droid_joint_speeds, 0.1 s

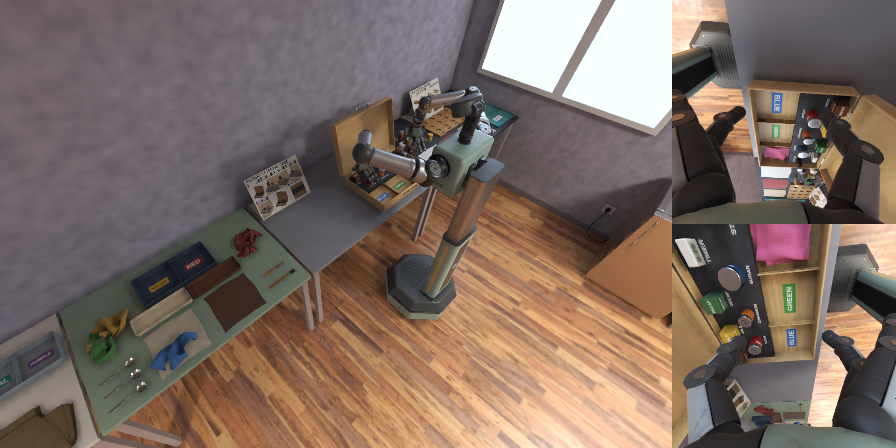R joints 108 51 -110 111 -74 13 -30, 500 -239 323, 0 14 -99, -100 1 0, 89, tips 0 -55 145, 23 103 129, 0 53 147, -23 103 129. L joints 119 45 -125 111 -63 17 -27, 504 223 325, 0 -14 -99, 100 -1 0, 90, tips 0 55 145, 23 -102 129, 0 -53 147, -23 -103 129. Torso joints 892. Base. Camera -496 1366 1618, 48 -43 -76, -68 -74 -1

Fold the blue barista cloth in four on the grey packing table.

[0.00, 0.00, 0.00, 0.00, 0.00, 0.00, 0.00, 0.29, 0.000, 0.000, 0.000, 0.000, 0.000, 0.000, 0.000, 0.000, 0.000, 0.000, 0.000, 0.000, 0.00, 0.00, 0.00, 0.00, 0.00, 0.00, 0.00, 0.28, 0.000, 0.000, 0.000, 0.000, 0.000, 0.000, 0.000, 0.000, 0.000, 0.000, 0.000, 0.000, 0.000, -0.003, 0.192, -0.01]
